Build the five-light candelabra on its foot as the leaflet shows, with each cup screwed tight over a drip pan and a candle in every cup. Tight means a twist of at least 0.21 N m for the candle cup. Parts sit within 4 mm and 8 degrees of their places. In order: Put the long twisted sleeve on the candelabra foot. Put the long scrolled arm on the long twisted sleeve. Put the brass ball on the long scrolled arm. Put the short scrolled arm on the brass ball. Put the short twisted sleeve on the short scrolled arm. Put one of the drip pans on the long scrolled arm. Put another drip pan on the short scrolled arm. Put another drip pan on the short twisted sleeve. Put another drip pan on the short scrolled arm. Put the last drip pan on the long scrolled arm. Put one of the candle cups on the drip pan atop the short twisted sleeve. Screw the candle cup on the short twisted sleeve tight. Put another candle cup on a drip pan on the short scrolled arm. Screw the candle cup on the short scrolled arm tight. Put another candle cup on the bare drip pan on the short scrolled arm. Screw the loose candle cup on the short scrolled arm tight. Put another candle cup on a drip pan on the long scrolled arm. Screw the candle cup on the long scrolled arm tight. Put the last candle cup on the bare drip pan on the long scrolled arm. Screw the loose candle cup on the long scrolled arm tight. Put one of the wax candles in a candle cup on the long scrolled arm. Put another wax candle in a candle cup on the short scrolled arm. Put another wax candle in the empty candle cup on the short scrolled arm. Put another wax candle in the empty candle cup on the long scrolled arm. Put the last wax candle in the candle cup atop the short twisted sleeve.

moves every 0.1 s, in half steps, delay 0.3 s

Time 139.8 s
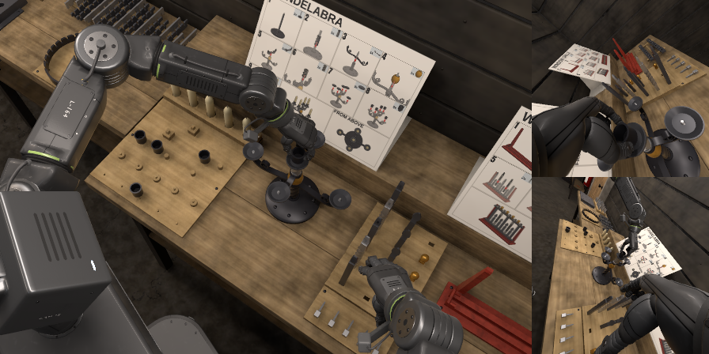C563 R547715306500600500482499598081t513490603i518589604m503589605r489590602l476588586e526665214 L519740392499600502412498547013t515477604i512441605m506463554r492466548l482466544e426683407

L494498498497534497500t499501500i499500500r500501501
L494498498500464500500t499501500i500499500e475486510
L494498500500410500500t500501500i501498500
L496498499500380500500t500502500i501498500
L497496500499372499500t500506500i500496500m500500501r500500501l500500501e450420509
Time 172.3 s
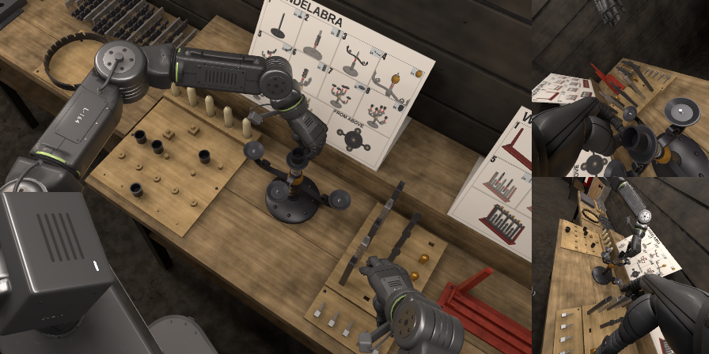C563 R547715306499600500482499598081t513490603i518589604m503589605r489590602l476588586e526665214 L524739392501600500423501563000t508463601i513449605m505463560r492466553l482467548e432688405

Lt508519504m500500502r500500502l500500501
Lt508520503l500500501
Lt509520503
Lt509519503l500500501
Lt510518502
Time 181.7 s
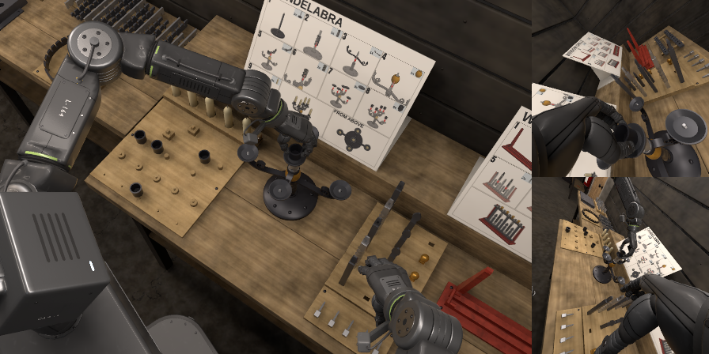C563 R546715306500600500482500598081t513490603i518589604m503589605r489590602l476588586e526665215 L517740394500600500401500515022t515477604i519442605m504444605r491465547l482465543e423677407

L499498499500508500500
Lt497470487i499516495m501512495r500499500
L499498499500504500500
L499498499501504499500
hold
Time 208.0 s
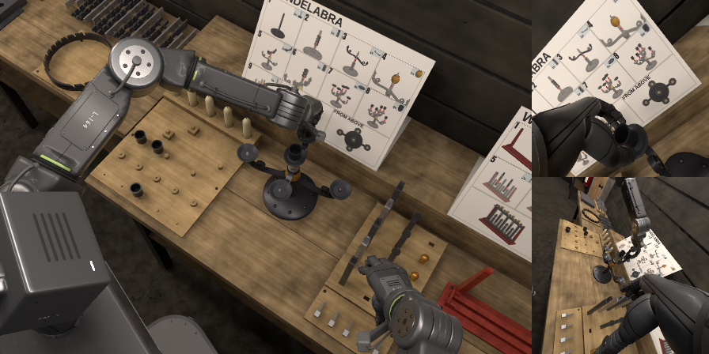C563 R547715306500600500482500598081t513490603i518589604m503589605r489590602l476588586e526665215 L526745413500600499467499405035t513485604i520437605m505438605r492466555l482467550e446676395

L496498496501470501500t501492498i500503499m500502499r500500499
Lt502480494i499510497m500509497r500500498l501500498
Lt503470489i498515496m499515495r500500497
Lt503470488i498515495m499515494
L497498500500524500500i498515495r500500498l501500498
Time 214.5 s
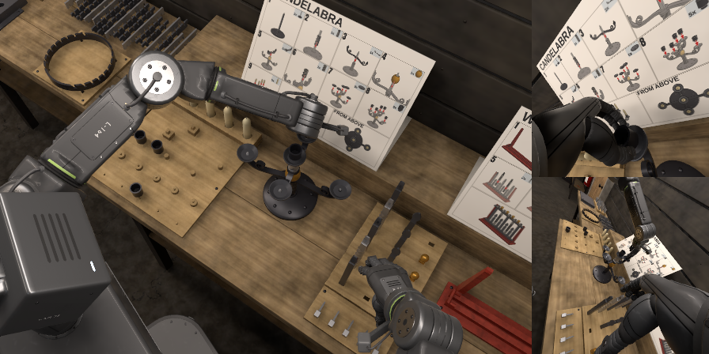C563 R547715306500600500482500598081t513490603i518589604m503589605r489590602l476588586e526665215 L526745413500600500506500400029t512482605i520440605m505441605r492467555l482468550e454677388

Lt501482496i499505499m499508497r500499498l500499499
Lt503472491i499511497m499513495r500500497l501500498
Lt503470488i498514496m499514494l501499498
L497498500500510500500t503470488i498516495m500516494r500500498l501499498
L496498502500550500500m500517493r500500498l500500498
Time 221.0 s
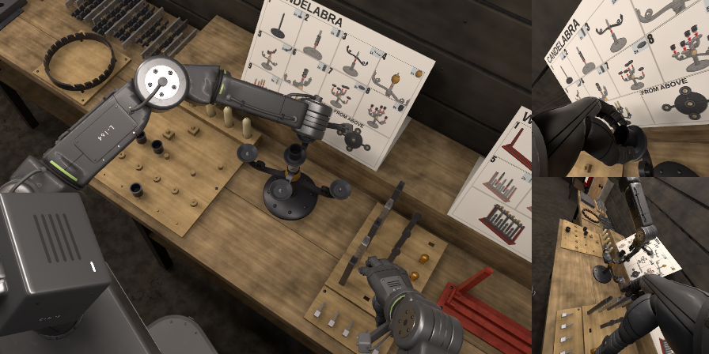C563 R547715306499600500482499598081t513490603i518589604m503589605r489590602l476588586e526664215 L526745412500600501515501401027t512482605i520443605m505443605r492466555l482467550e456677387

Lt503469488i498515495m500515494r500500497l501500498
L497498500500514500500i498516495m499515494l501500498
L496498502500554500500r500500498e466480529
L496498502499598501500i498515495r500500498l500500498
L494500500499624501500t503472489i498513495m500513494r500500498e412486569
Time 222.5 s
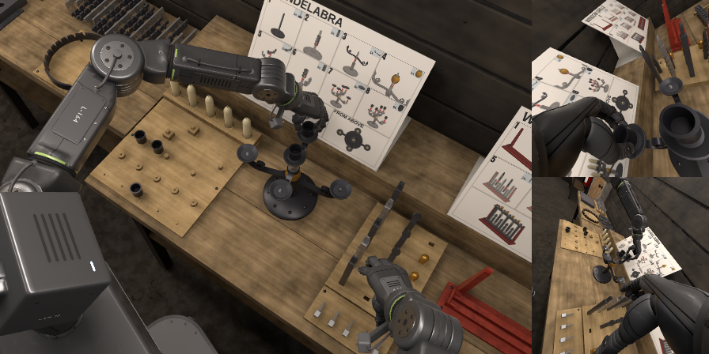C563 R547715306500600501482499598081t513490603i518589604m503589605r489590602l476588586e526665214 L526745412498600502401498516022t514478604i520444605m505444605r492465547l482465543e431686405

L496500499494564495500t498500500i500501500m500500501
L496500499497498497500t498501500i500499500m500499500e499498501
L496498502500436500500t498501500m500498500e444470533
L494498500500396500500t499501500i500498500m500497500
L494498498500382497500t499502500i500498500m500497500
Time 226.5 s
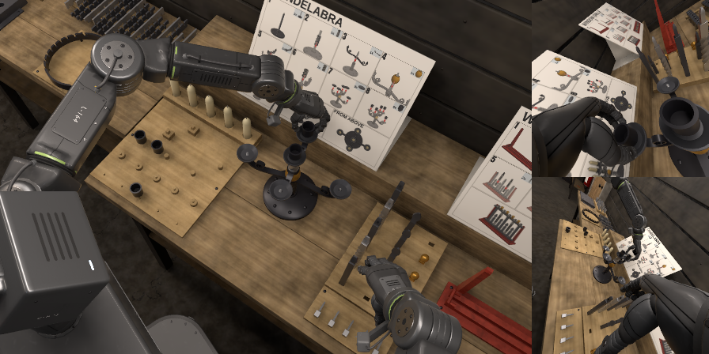C563 R547715306499600500482500598081t513490603i518589604m503589605r489590602l476588586e526665215 L525746412499600499405499469037t514485605i520436605m506437605r492466552l482467546e432679404

L501496501504364498500r500500502
L500496500503362500500t500494500i500505500m500504500e598508437
L500498497503362503500i500506500m500505500e606514420
L498498496503380503500t500494500i500506500m500505500e601516416
L497498495501422501500t500498500i500502500m500502500
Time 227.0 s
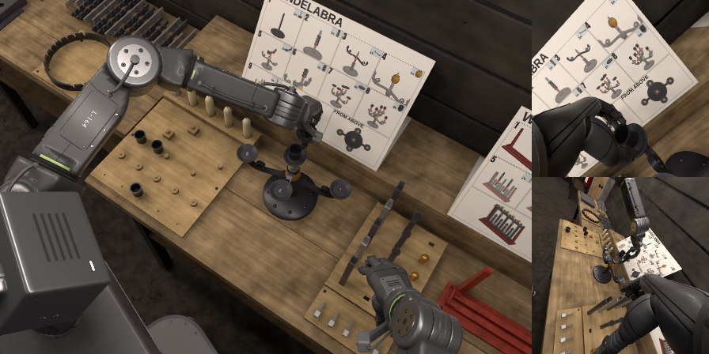C563 R547715306500600500482500598081t513490603i518589604m503589605r489590602l476588586e526664215 L526746413501600499464499407034t513484605i520437606m505438605r492466555l482467549e445676396

Lt501492498i499503499m500502499r500500499
Lt502483495i499507498m499506498r500500498l501499498
Lt503475491i499512496m499511495r500500497
Lt503472489i499513496m499513495
Lt503471489i498514496m500513495r500500498l500500498
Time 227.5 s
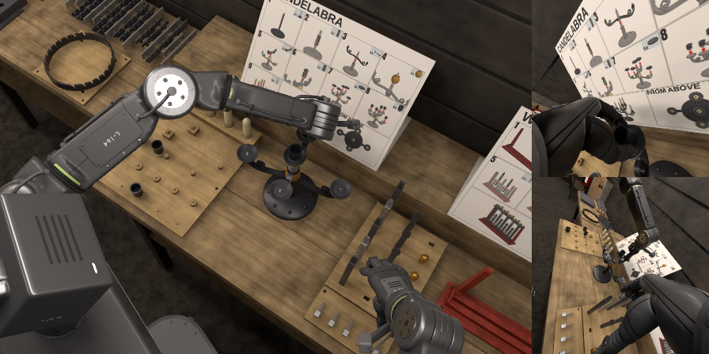C563 R547715306499600500482500598081t513490603i518589604m503589605r489590602l476588586e526665215 L526746412500600500518500402024t512479604i520443605m505442605r492466555l482467549e457678386

L497498500500502500500t503472488r500500498
L497498500500516500500t503472488i497514495r500500498l500500498
L496498502500550500500r500500498l500500498
L496498502500582500500e450472541
L494498500500600500500r500500498l500499498e428484557
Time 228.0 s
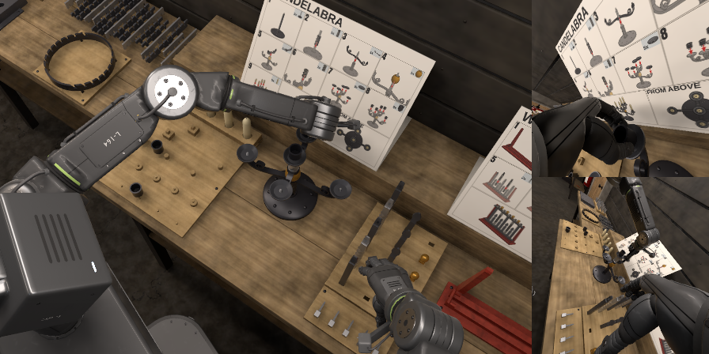C563 R547715306499600500482499598081t513490603i518589604m503589605r489590602l476588586e526665214 L526746412500600500515500401022t513478604i520444605m505443605r492466551l482466546e456678386

L494498500499608499500
L494498500499610499500
L497498500499610499500t501472488r499499499l500499499
L497498500499610499500
L497498500499604499500
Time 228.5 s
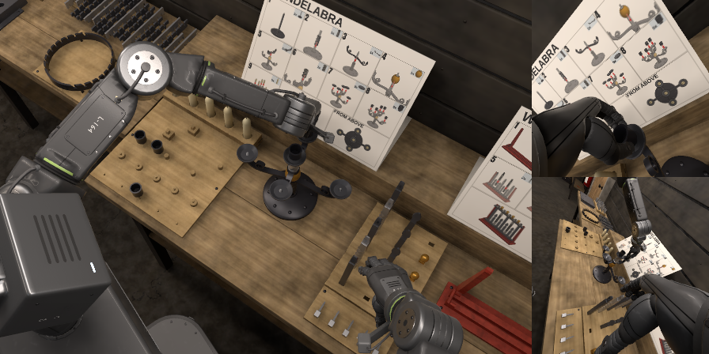C563 R547715306499600500482499598081t513490603i518589604m503589605r489590602l476588586e526665215 L526746412500600500447500415022t514478604i519444605m505443604r492466549l482465543e442675398

L496498502500588497500e464524522
L496498502500572497500t501472489r500499499
L497498503500562497500
L499498501499558499500
L497498503499558499500
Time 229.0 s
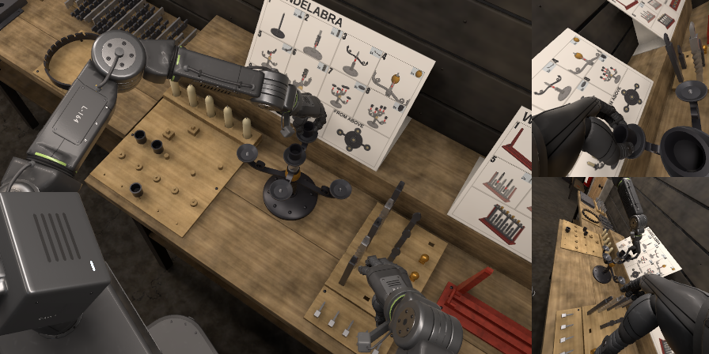C563 R547715306500600500482499598081t513490603i518589604m503589605r489590602l476588586e526665215 L526746412499600500404499471022t513478604i519444605m505443604r491465548l482465543e432679404

L499498501499558499500
L497498500499558499500
L497498500499558499500
L497498500499558499500
L497498500499560499500
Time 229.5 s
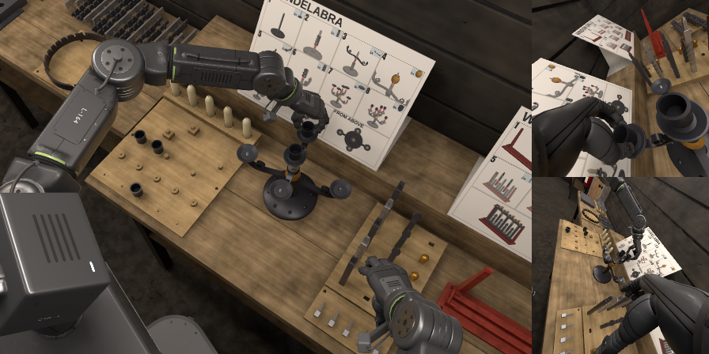C563 R547715306500600500482499598081t513490603i518589604m503589605r489590602l476588586e526665215 L526746412499600500402499519022t513478604i519444605m505443604r491465547l482465543e431689406

L497498500499560499500t500472489r500499500
L497498500499558499500e563514468
L497498500500558500500
L497498500501550499500
L497498500501534499500
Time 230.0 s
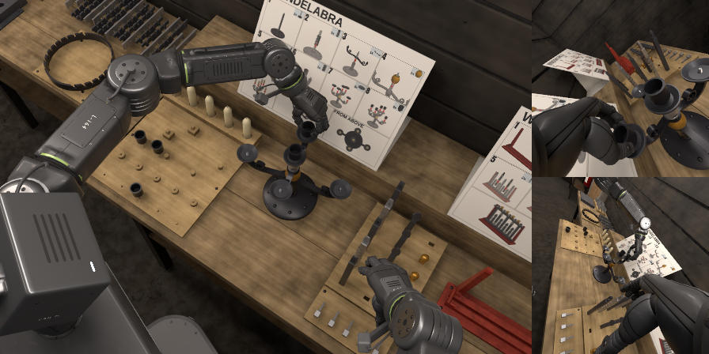C563 R547715306500600500482500598081t513490603i518589604m503589605r489590602l476588586e526665215 L526746412499600499419500559022t513478604i519443605m505443604r491464547l482465543e439695402

hold
Lt499472489
L497498500
hold
L496498499
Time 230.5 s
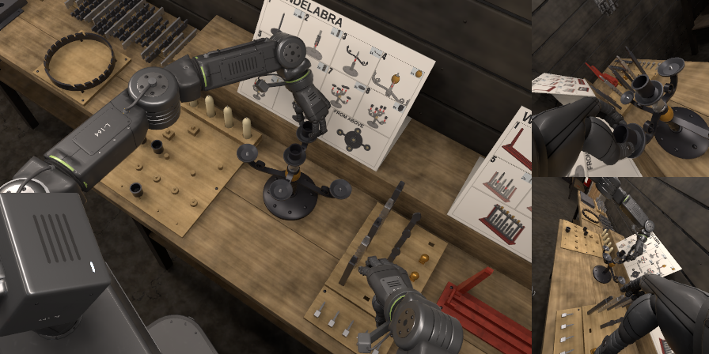C563 R547715306500600500482500598081t513490603i518589604m503589605r489590602l476588586e526665215 L526746413500600500432500573022t513478604i519443605m505443605r491464547l482465543e447696396

hold
hold
hold
L497498500500496500500t499480493i499510497m500509496
L500498500500486500500t500494498i500503499m500503499
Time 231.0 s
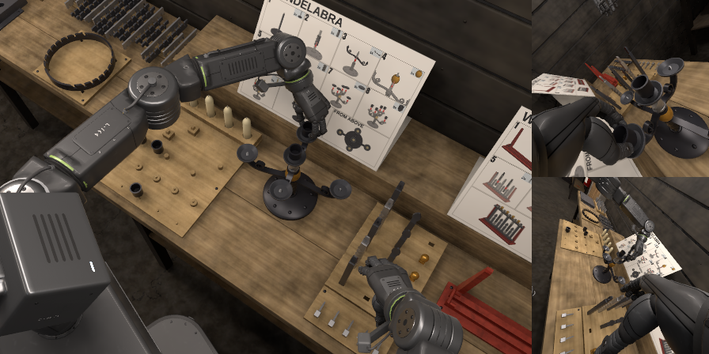C563 R547715306500600500482500598081t513490603i518589604m503589605r489590602l476588586e526665215 L526746412500600500432500574022t512478604i519444605m505443605r491464547l482465543e447696397

L499498501500452500500t500501500i500499500m500499500
L499498501500414500500t500501500i499499500
Re502498504 L497498500499390499500t500501500i499498500m500498500e412456548
L496498496498380496500t500502500i500498500m500497500
L494498495498380496500t500506500i500495500m500495500r500500501l500500501
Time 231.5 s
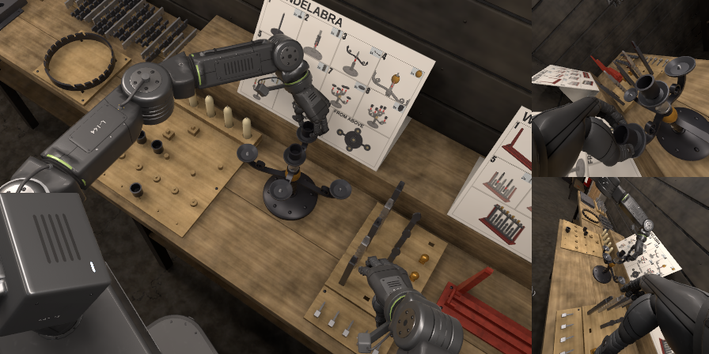C563 R547715306499600500482499598081t513490603i518589604m503589605r489590602l476588586e526665215 L526746413498600501412498547027t512480604i519441605m505442605r491464547l482465543e439694402

L495498493498382496500t500502500i500498500m500499500r500502503l500501503
L497498495500380497500t501501500i500499500m500499500r500501503l500501502e523436480
L500498497500376497500r500503503l501502504
L500496500503400497500r500501505l500501502
L501494501503440497500
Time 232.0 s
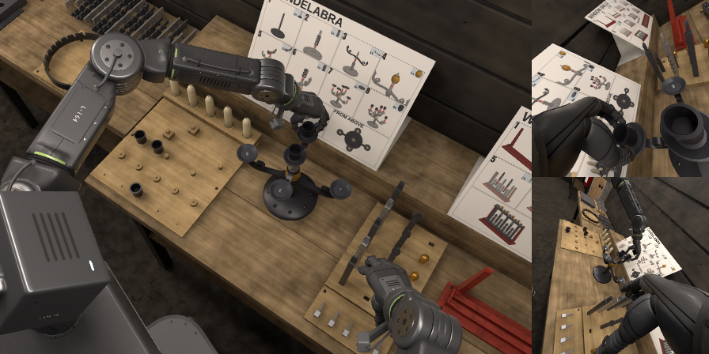C563 R546715306500600500482500598081t513490603i518589604m503589605r489590602l476588586e526664215 L525746412498600499405498468033t512484604i519438605m506438605r492465550l482465545e432679404

Ll500500501
L497498500
Lr500500501l500500501
Ll501501503
Lt500496500i501504500m500504500
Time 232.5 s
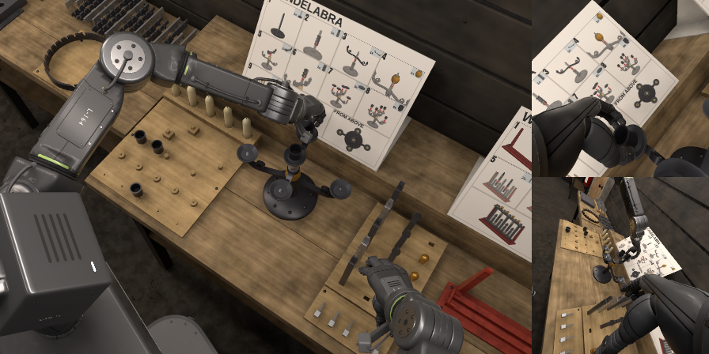C563 R547715306500600500482500598081t513490603i518589604m503589605r489590602l476588586e526664215 L526745412500600500429500430034t513484604i519438605m506438605r492466555l482467548e437676401

hold
Lt500496500i500504500m500504500
Lt500501500i500504500m500504500
L496498499500502500500i500504500m500504500
Li499500500m500499500
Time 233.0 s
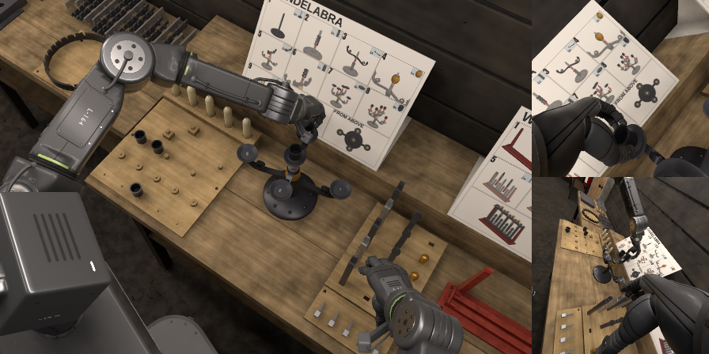C563 R547715306500600500482500598081t513490603i518589604m503589605r489590602l476588586e526664215 L526746412500600500429500430027t513481604i520441605m506442605r492466555l482468550e437676401

L496500499500506500500t501487498i499505499m499505498r500500499l500499499
L496498499500514500500t502475493i498511497m499511496r500500497l500500498
L496498499500524500500t503469488i498515495m499515494
L497498500500536500500i498515494l501500498
L497498500500544500500t502471488i498518494m500516494r500500498l501500498
L497498500499548499500r500500498
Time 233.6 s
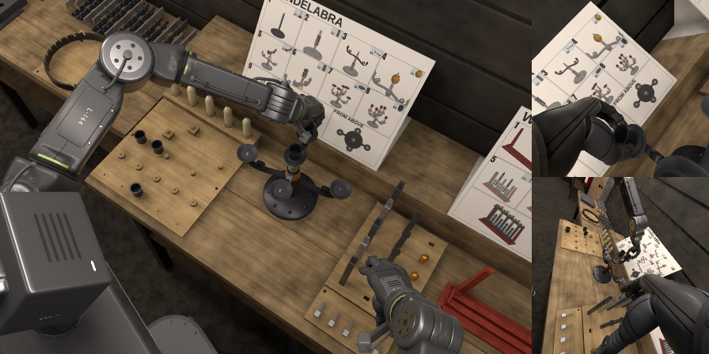C563 R547715306500600500482500598081t513490603i518589604m503589605r489590602l476588586e526664215 L526746412500600500425500434023t513478604i520443605m505443605r492466554l482467549e436676402

L496498499499548499500r500500498l500500498
L496498499500548497500e486516509
L496498499501548499500t502470487i499517494r500500498l500500498
L496498499500548500500
L496498499500548500500
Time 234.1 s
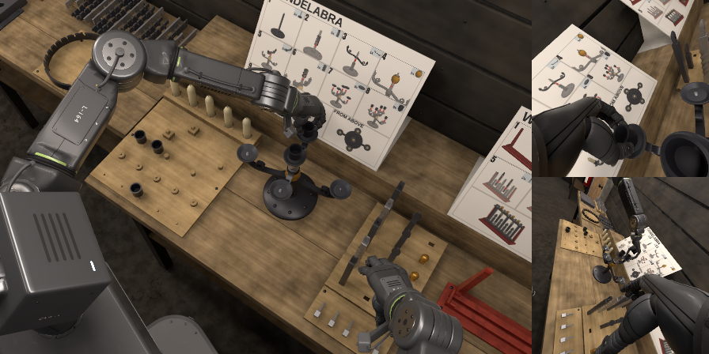C563 R547715306499600500482500598081t513490603i518589604m503589605r489590602l476588586e526664215 L526746412500600500406500466022t513478604i519444605m505444605r492467551l482467546e431679404

L497500500499548499500m500516493r500499498l500499499
L497498500499550499500
L496498499500550500500t501471488i496515495m500515493l500499499
L496498499500550500500
L496500499500548500500t501472489r500499499l500499499
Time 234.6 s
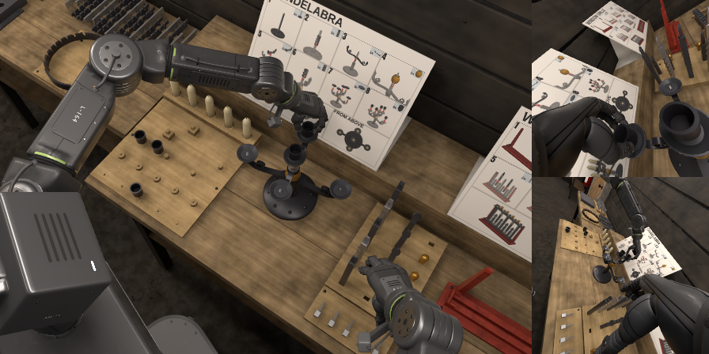C563 R547715306500600500482500598081t513490603i518589604m503589605r489590602l476588586e526665215 L526746412500600500400500498021t514478604i522444605m505444605r492466548l482467544e430686406

L496498499500548500500
L496498499501548499500
L496498499501550499500
L496498499500550500500r499499500
L496498499500550500500
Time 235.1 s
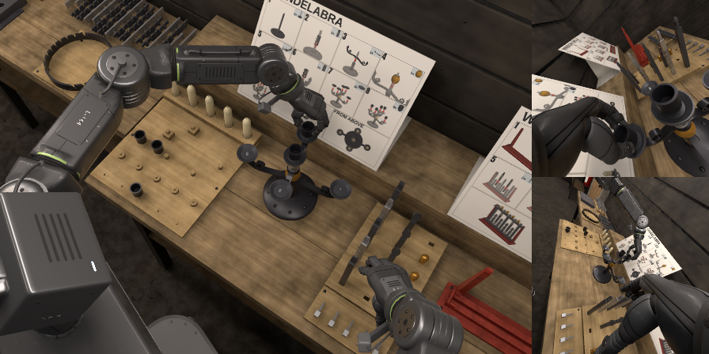C563 R547715306500600500482500598081t513490603i518589604m503589605r489590602l476588586e526665214 L526745412499600499406500535022t514478604i520444605m505444605r492465547l482465543e434693405

L496498499500548500500
L496498499500538500500
L496498499500522500500
L496498499500500500500
Lt498471488
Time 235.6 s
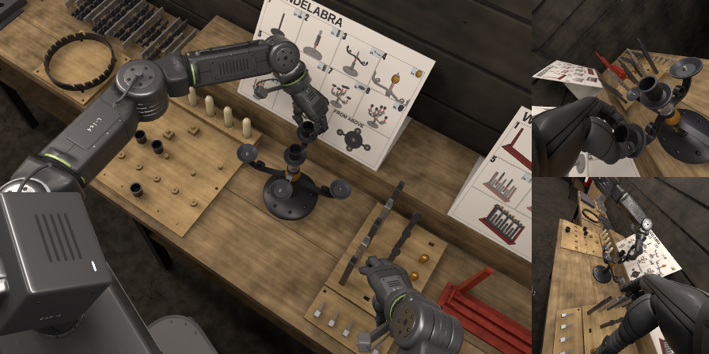C563 R547715306500600500482500598081t513490603i518589604m503589605r489590602l476588586e526665214 L526746413500600499425500566022t515478604i520444605m505444605r491464547l482465543e443697399

hold
hold
hold
L496498499500494500500t499474490i498515495m499513494
L494498498500488500500t499488497i499507498m500506498
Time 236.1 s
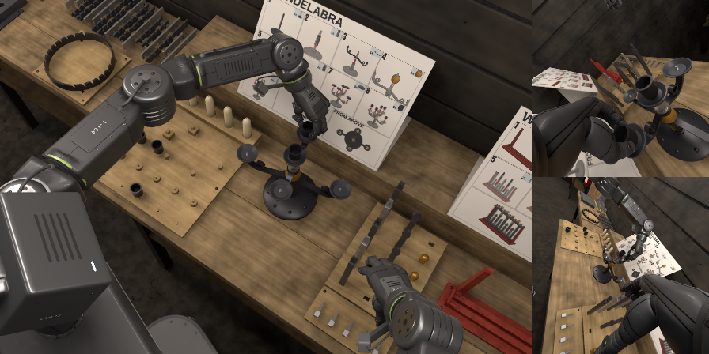C563 R547715306500600500482500598081t513490603i518589604m503589605r489590602l476588586e526665214 L526746413500600499427500568022t515478604i520444605m505444605r491464547l482465543e444697399

L496498499500486500500t500501500i500499500m501500500
L496498499501482499500m501499500
L496498499501460499500t500501500i500499500m500499500
L496498499500434500500
L496498499499416499500t500501500i500498500m500498500e444468530
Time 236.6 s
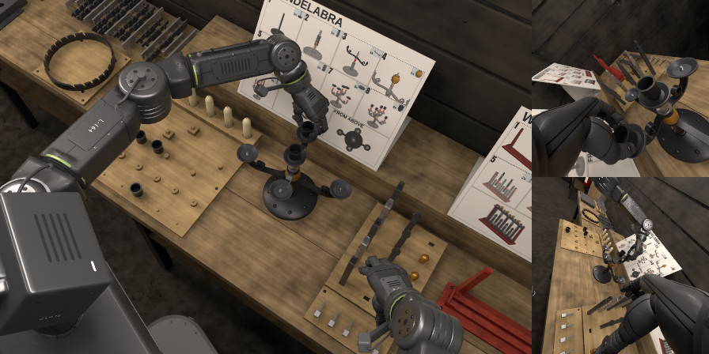C563 R547715306499600500482500598081t513490603i518589604m503589605r489590602l476588586e526665215 L526745413500600500420500560026t514480604i520442605m505442605r491464547l482465543e441696401

L496498499499414499500t500505500i500495500m500495500r500501502l500501502
L497498497500440497500t499504500i500495500r500502505l500502505
Lt499502500i500498500m500498500r500500504l500501503
L499498499499490499500i500501500r500500502
Lm500501500r500500502l501500501
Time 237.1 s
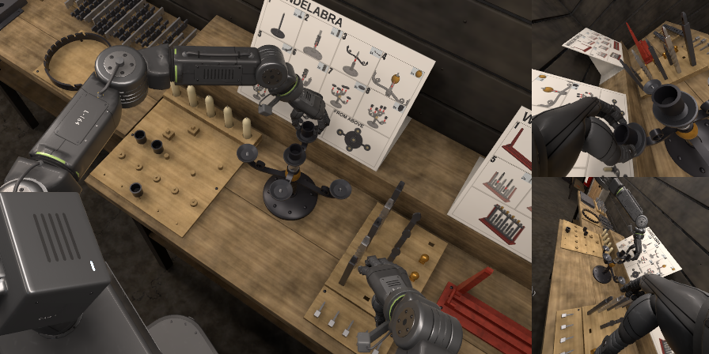C563 R546715306500600500482500598081t513490603i518589604m503589605r489590602l476588586e526665215 L525745413500600500401500513034t514484604i520437606m505437605r491466549l481466545e430690406

Lt499499500
Lt499497500i500503500m500503500r500501504l501500503
L497500497t499495500i500505500m500505500
Lt500495500i500506500m500505500l500500502
Lt500496500i500506500m500505500
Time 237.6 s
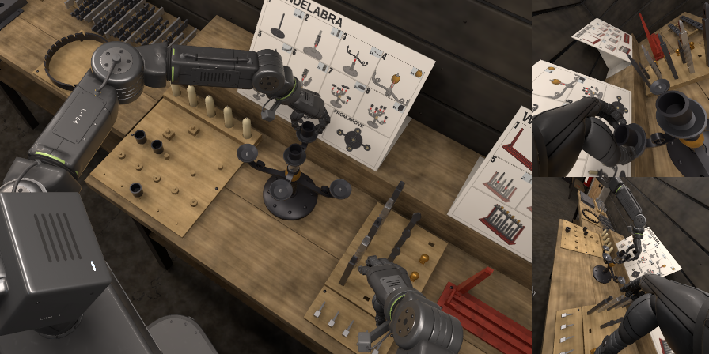C563 R547715306500600500482500598081t513490603i518589604m503589605r489590602l476588586e526665215 L525745413500600499400500509030t513482604i520440606m505439605r491466554l482467549e429689406

L499498499500502500500t501496499i499503499m500503499
Lt502483495i499508497m500508497r500499498l500500499
L496498499500504500500t503472489i498514495m500513494r500500497l501500498
L496498499500508500500t503469487i498515495m499514494
L497498497501512499500i498516495m499515494r500500498l501500498
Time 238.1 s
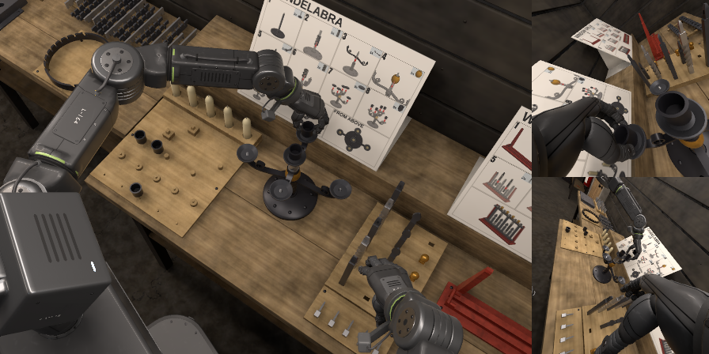C563 R547715306500600500482500598081t513490603i518589604m503589605r489590602l476588586e526665215 L526746412500600499400500509024t513479604i520443605m505443605r491466555l482467550e430690406

L497498497501516499500r500500498l501500498
L499498499500516500500r500500498
L499498499500518500500r500500498l500500498
L497498497500518500500
L497498497500516500500t500470487i497517494r500500498l500500498
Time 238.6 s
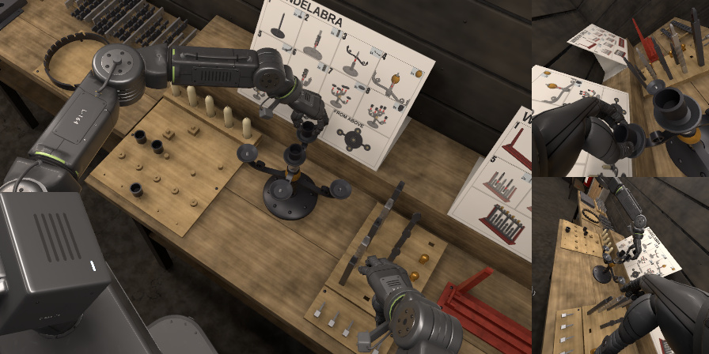C563 R547715306500600500482500598081t513490603i518589604m503589605r489590602l476588586e526665215 L525746412500600500402501518021t514478604i521444605m504444605r492466552l483467546e430691406

L497498497500516500500
L497498497500514500500
L497498497500512500500t499470487r500499499l500499499
L499498499500510500500
hold
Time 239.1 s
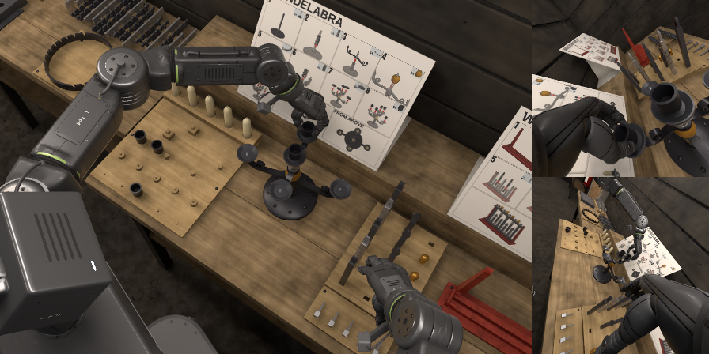C563 R547715306500600500482500598081t513490603i518589604m503589605r489590602l476588586e526665215 L525746412500600499405500530021t515477604i521444605m504444605r492467549l482467544e432693405

hold
L497498497500504500500t498470487r500499499l500499499
hold
L497498497500504500500
L497498497500506500500
